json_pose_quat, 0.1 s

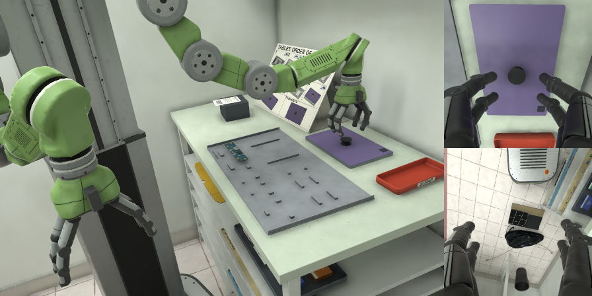R 361 -142 177, 0 0 -100, 0 100 0, 126, tips 18 -74 147, 18 74 147, -18 74 147, -18 -74 147. L 289 683 71, 0 -1 -100, 34 94 -1, 63, tips 18 40 146, 18 -40 146, -18 -40 146, -18 40 146. Base. Camera 829 -211 540, -73 51 -45, 62 77 -12
{"right": {"position": [0.361, -0.142, 0.177], "rotation": [0.001, 0.000, -1.000, 0.000], "gripper": 0.126, "thumb": [0.018, -0.074, 0.147], "index": [0.018, 0.074, 0.147], "middle": [-0.018, 0.074, 0.147], "ring": [-0.018, -0.074, 0.147]}, "left": {"position": [0.289, 0.683, 0.071], "rotation": [0.000, -0.174, -0.985, 0.003], "gripper": 0.063, "thumb": [0.018, 0.040, 0.146], "index": [0.018, -0.040, 0.146], "middle": [-0.018, -0.040, 0.146], "ring": [-0.018, 0.040, 0.146]}, "base": [0.000, 0.000, 0.000]}

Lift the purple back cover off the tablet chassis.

{"right": {"position": [0.361, -0.141, 0.177]}, "left": {"position": [0.285, 0.683, 0.059], "rotation": [0.000, -0.174, -0.985, 0.002], "gripper": 0.039, "thumb": [0.018, 0.025, 0.143], "index": [0.018, -0.018, 0.142], "middle": [-0.018, -0.018, 0.142], "ring": [-0.018, 0.018, 0.142]}}
